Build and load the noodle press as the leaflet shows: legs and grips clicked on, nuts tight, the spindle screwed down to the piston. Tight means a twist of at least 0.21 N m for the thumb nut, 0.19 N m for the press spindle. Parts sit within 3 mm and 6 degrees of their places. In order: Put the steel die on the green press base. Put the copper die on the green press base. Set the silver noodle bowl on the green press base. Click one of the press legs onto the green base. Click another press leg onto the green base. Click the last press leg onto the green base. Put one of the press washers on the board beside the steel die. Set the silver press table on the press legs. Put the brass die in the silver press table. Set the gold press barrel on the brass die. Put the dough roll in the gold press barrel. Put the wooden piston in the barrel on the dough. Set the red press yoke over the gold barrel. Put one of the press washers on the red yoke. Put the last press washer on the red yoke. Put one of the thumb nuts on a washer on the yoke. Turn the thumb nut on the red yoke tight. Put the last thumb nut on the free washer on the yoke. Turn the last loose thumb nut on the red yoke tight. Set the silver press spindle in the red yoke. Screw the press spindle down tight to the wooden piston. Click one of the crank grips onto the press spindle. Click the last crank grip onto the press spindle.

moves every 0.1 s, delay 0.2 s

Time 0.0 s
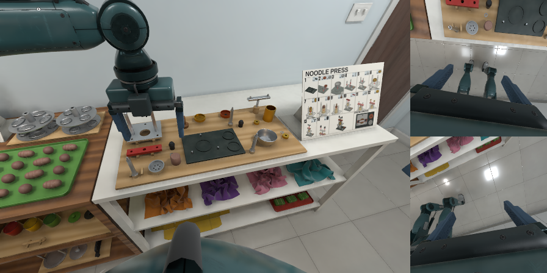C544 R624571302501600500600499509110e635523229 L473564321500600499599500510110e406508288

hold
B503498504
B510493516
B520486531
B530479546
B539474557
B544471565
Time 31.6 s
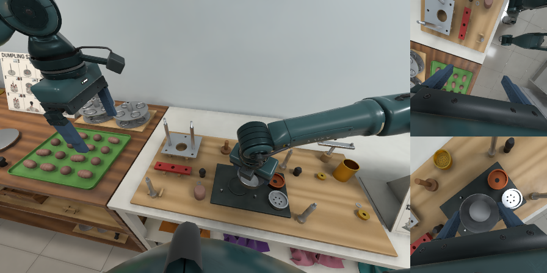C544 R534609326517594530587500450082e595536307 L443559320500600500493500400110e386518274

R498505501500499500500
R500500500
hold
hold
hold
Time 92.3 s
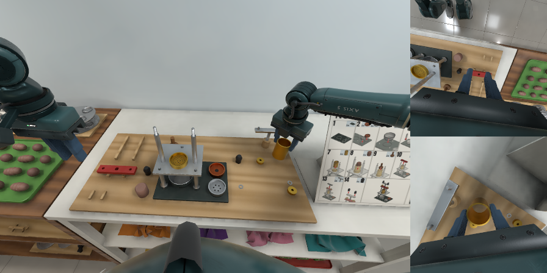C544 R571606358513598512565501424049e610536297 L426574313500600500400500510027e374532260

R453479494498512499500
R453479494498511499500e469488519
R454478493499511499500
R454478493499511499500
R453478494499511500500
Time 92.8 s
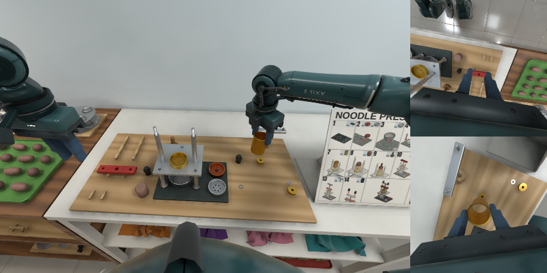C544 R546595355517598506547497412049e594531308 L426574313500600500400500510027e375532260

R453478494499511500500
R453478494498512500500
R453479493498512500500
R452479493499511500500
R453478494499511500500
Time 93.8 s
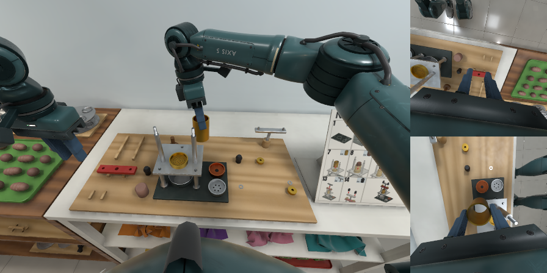C544 R496573348517598493506491401049e548523314 L426574313500600500400500510027e375532260

R481520470500504500500
R493525473 L501500500
R498521480
R499512489
hold
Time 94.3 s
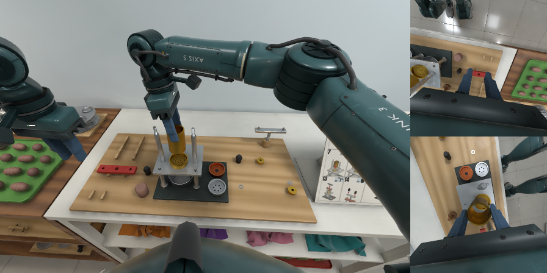C544 R483578336517598490496491400049e543526314 L426574313500600500400500510027e375532260

hold
hold
R502503500
R502506500
R501506501
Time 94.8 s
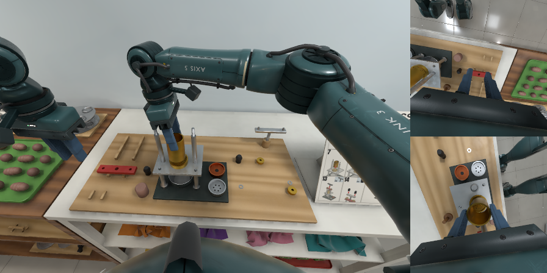C544 R483581334517598490496491401049e544527314 L426574313500600500400500510027e375532260

R500504501
R500503501
R500503501
R500502502
R500502501
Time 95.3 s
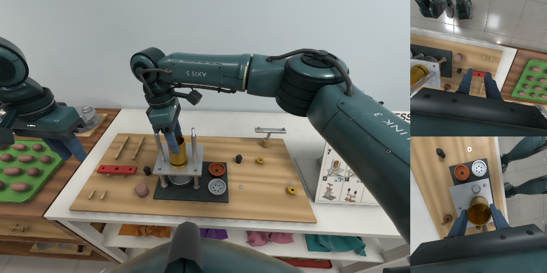C544 R483584334517598490496491401049e544528314 L426574313500600500400500510027e375532260

R500502499502500500500
R500503498504501500500
R500504497507501500500
R500505496507500499500
R501503497505500499500
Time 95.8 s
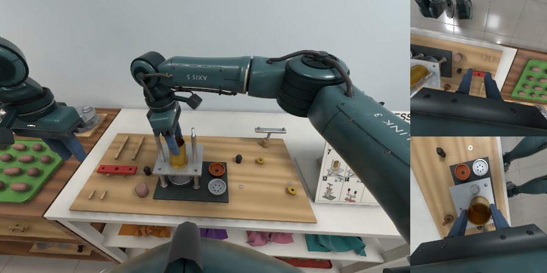C544 R483586334516599496495497400049e545529315 L426574313500600500400500510027e375532260

hold
hold
R500500500
R500501500500500500515
R500501500500500500511
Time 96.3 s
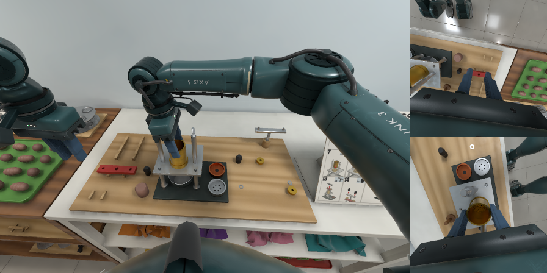C544 R483587333517599500495501400049e546528315 L426574313500600500400500510027e375532260

hold
hold
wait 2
R500483500 L505507502500485500528
R500466500500499500500 L509514503500471500500
R503455500500497500500 L512518503500463500500
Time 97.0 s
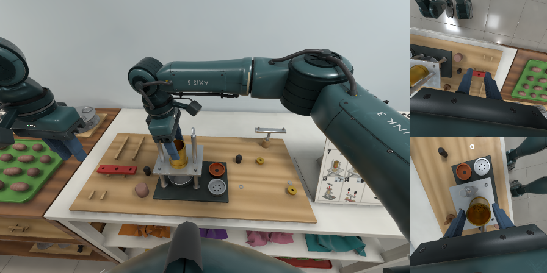C544 R483586333517598500495501400060e546527315 L426574313500600500400500507028e375532260

R507453499499494501500 L513519504501459500500
R517457497499484502500e520474497 L514521504501457499500e506504509
R527465495499474503500e534470495 L514521504500456499500e505503510
R536479493499467503500e545480496 L514520504500456499500
R539492491498464503500e550496497 L514520504500457500500
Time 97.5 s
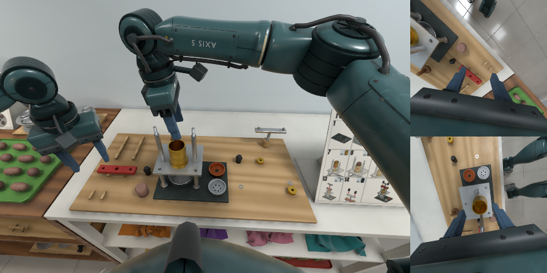C544 R489563332515599503513501401060e555513313 L433585315500600500421500438055e378535265

R540502491497462503500 L513520504500457500500
R540506491497461503500 L513520504500457499500
R541508490497461503500 L514520505500457499500
R541508490496462502500 L514520504500456500500
R541508490496462501500 L514520504500456500500e508508511
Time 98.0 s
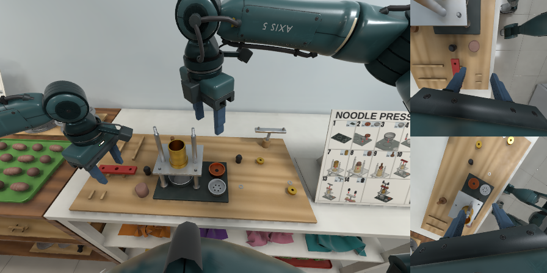C544 R510561328505600507573501432060e582516310 L440595317500600500490500401055e381539272

R541508489496462501500 L513521504500457499500e508507510
R540511489495462501500 L513520504500457499500
R537516490496465500500 L513520504500458500500
R525521494497476499500 L511521504500466500500
R513522497498488499500e511509493 L507521503500476499500
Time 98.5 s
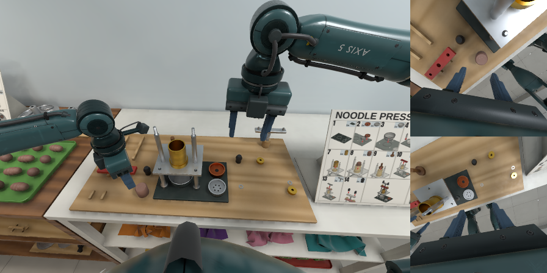C544 R531566322499600502600501496060e604525301 L447607320500600500565500424055e387544278

R504515499 L503514501500488499500
R501505499500499500500 L501505500500496500500
hold
hold
L500508500
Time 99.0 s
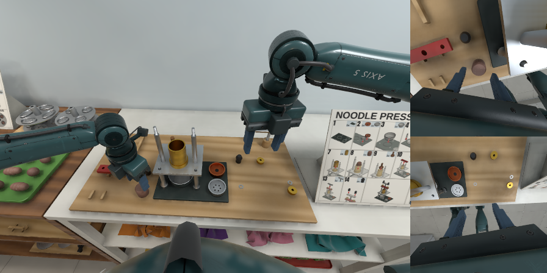C544 R537574320500600500599500513060e608528299 L450614321500600500585500447055e388548280

L500516500500501499500
L500518500
L500515500
L500508500
hold
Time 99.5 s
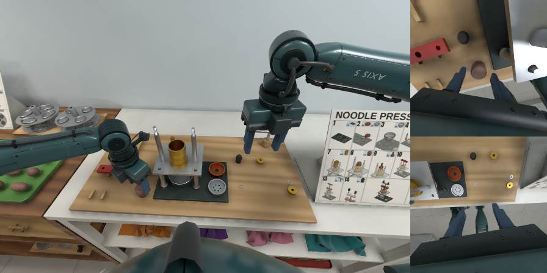C544 R537574320500600500599500513060e608528299 L450619321500600500584499446055e389550279

hold
L500500500500500500478
hold
hold
hold
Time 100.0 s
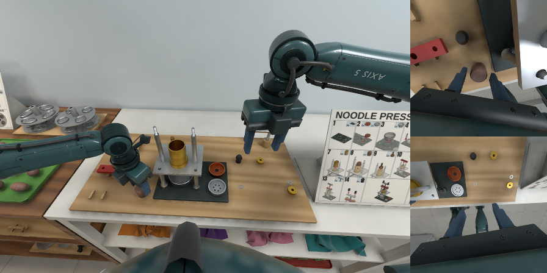C544 R537574320500600500599500513060e608528299 L450621321500600500584500446042e389551279

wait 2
L500497500500500500495
L500490500
L500486500
L500486500
L500490500
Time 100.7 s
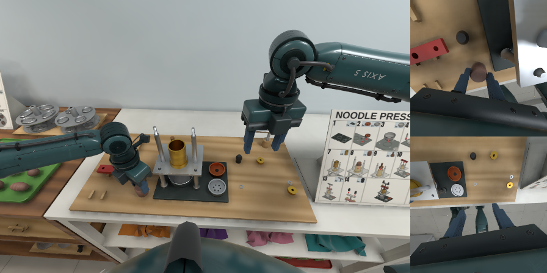C544 R537574320500600500599500513060e608528299 L450618321500600500584499446037e389550279

L500495500
hold
hold
L500482500e498490500
L501463500e496481500
